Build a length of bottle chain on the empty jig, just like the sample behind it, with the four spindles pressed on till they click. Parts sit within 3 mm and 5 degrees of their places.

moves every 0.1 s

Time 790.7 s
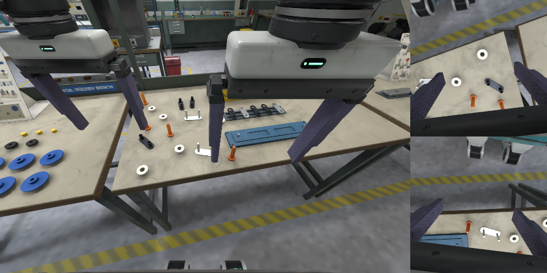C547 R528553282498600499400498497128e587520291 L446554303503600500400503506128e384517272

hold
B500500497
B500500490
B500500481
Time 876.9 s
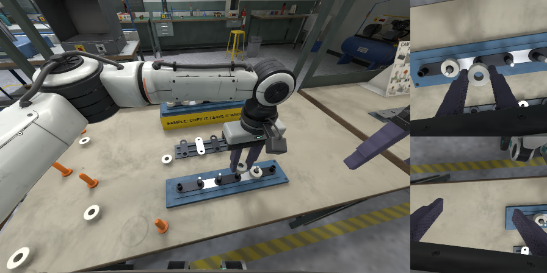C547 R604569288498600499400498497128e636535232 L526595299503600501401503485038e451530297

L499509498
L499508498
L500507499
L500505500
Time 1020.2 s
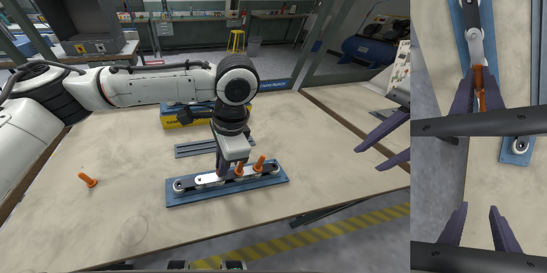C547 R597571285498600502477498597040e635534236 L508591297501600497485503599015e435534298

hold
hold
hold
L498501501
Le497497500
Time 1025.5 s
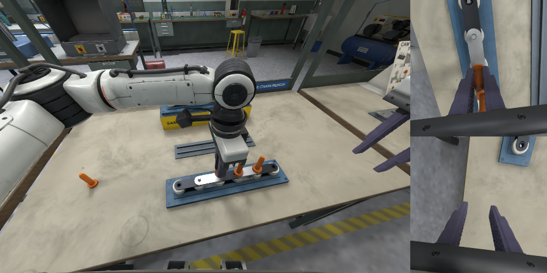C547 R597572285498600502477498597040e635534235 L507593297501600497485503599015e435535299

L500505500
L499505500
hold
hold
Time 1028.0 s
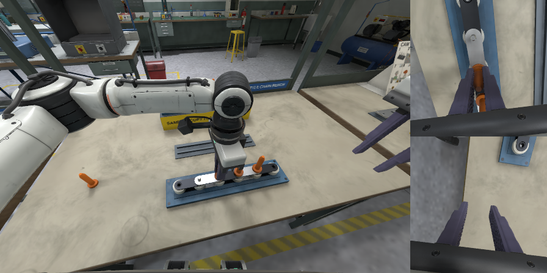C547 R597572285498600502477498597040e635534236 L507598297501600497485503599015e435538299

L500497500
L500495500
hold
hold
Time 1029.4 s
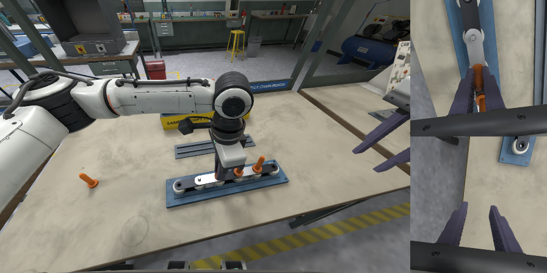C547 R597572285498600502477498597040e635534236 L507598297501600498485503599015e435538299

hold
hold
hold
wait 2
L498497500
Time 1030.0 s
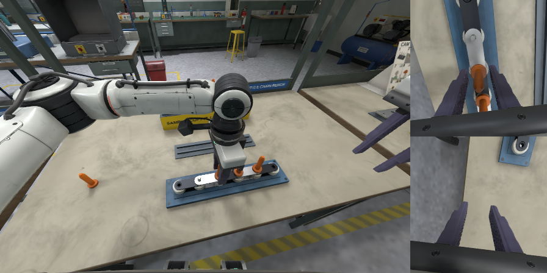C547 R597572285498600502477498597040e635534235 L507598297501600497485503599040e435538299

L496493499
L494487499e494490499
L492482498
L485480496
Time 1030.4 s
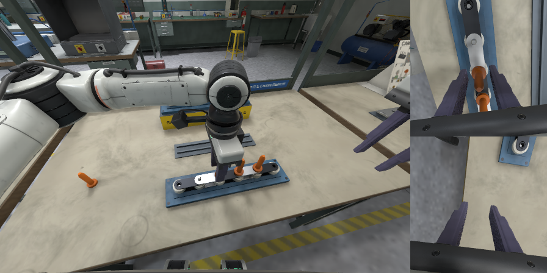C547 R597571285498600502477498597040e635534236 L505592297501600498485503599040e432533298

L477480495
L469484494499498500500
L463489495499497500500
L458495497500495500500
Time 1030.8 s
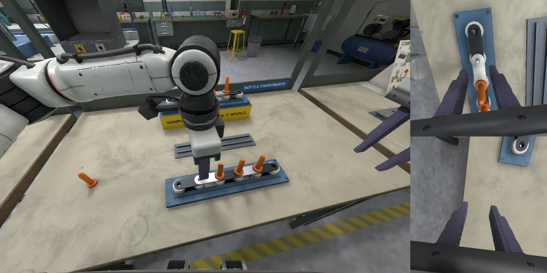C547 R597571285498600502477498597040e635534236 L492585294502600497483503598040e419531296

L455500497500492501500
L453503499499490501500e456501482
L452503501499490501500
L451503502500490501500
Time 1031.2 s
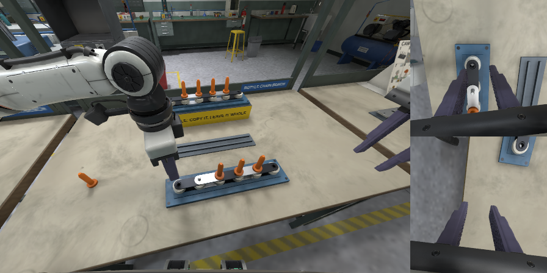C547 R597571285498600502477498597040e635534236 L471586294502600498469503595040e399532288

L451503502500490500500
L450503502499490500500
L450504501499490501500
L451504502500489501500
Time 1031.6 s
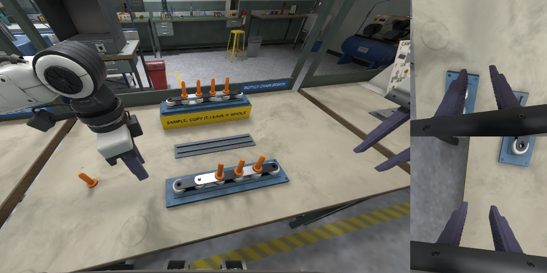C547 R597571285498600502477498597040e635534236 L450587294503600497455504589040e381536273

L452504503500489501503
L452503502500490501500e474502461
L451502502500490501500e477501460
L451502502500490501500e481500460
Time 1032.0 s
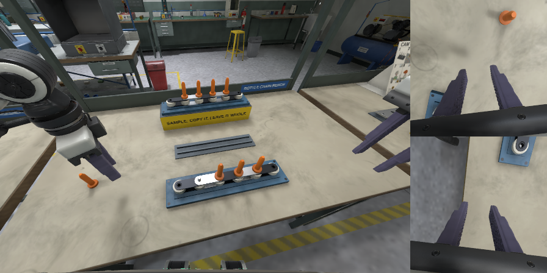C547 R597572285498600502477498597040e635534235 L428590295503600498441503581043e368538255

L451502502500490501495
L454502502500490501500
L458505501500491501500
L467510501500493501505
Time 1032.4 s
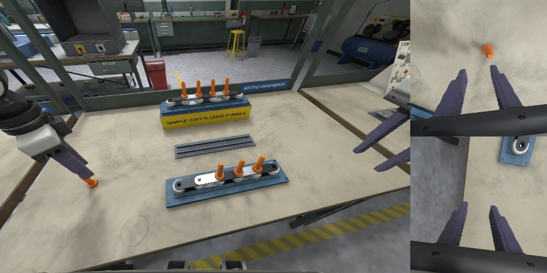C547 R597571285498600502477498597040e635534236 L408590295503600498430503571042e363538240

L477515502500495500500
L488520501500497500500
L496523500
L500524499
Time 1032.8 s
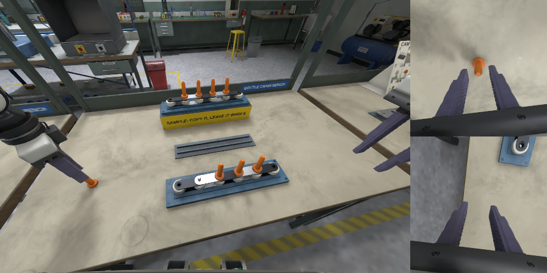C547 R597571285498600502477498597040e635534236 L402599295503600498426503568038e362540235

L501524499
L500522500
L500519500
L499513500
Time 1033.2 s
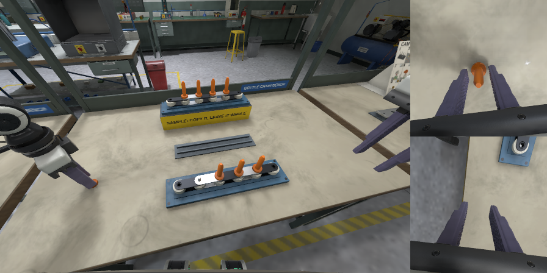C547 R597571285498600502477498597040e635534236 L402609295503600498426503568038e362541235

L499508500
hold
hold
hold
L500500500500500500468
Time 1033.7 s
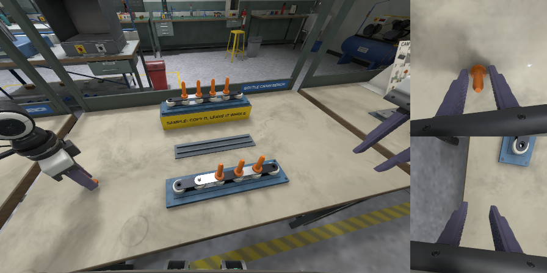C547 R597571285498600502477498597040e635534236 L402611295503600498426503568038e362541234

hold
hold
hold
hold
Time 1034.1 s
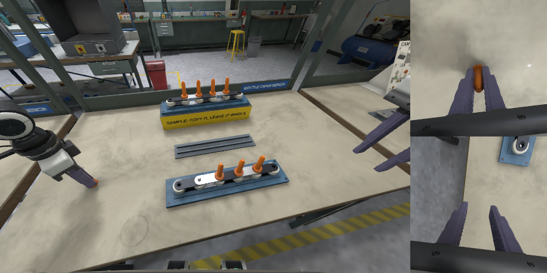C547 R597571285498600502477498597040e635534236 L402611295503600498426503568015e362541234

hold
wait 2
L500495500
L500490500
L500482500
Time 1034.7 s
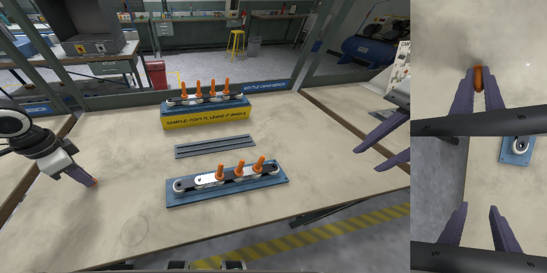C547 R597571285498600502477498597040e635534236 L402609295503600499426503568015e362541234

L500474500
L500467499
L502463499
L508466499500502500500
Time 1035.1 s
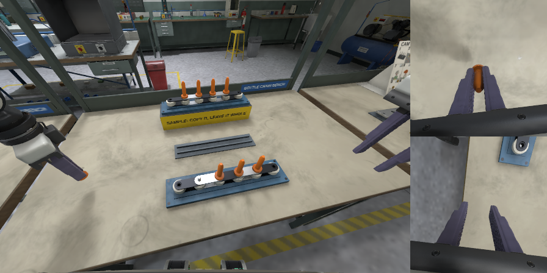C547 R597571285498600502477498597040e635534236 L402595295503600499426503568015e362540235

L516473499499504500500
L529483499499506500500
Re500501500 L539491499500508500500e508494528
L546495499500510500500e511493533
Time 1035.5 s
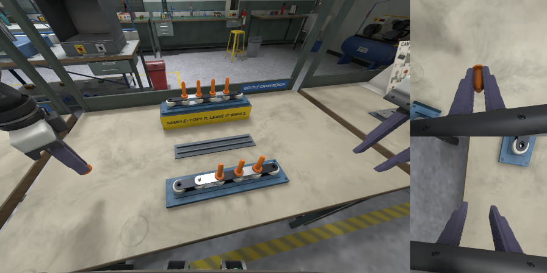C547 R597571285498600502477498597040e635534236 L414586295502600498433503574015e364538244

L550497499500510500500
L552499498500511499500
L553499498500511499500
L552498497500511499500
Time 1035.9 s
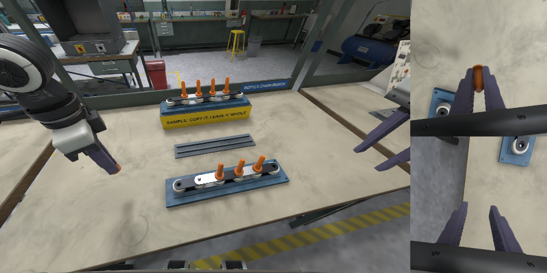C547 R597571285498600502477498597040e635534236 L436585294502600498446502584015e373535262

L552497498500511499500
L551497499500511499500
L551497500500511499500e539492537
L551499501500511499500e541492533
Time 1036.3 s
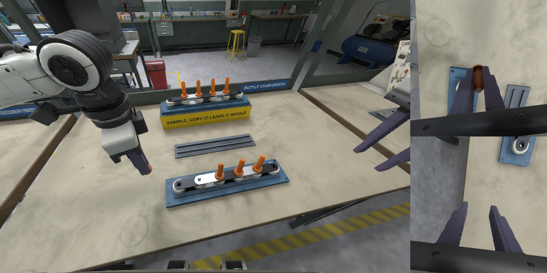C547 R597571285499600502477498597040e635534236 L458584294501600497461503592015e388533280

Re500498499 L550500502500511499500
L551500500500511499500
L551500499500511499500
L544504498500509499500
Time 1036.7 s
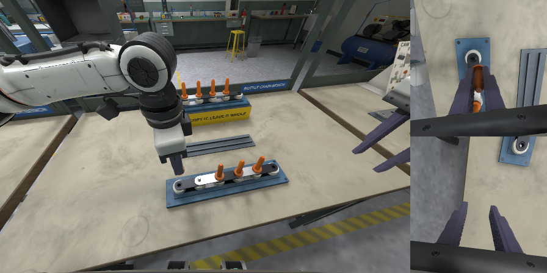C547 R597572285498600502477498597040e635534235 L481585294501600497477503597015e409531293

L535506498501507499500
L522510499501505499500
L512513500
L505514500500501499500
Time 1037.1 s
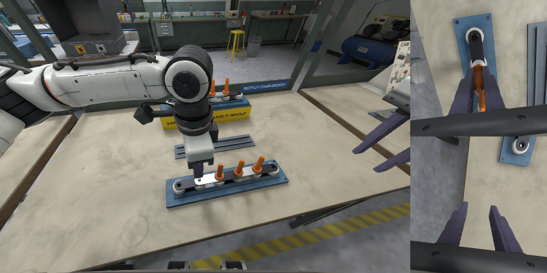C547 R597572285498600502477498597040e635534235 L492589294501600497484503599015e419533296

L502512500
L500509500
L500506500
L499503500
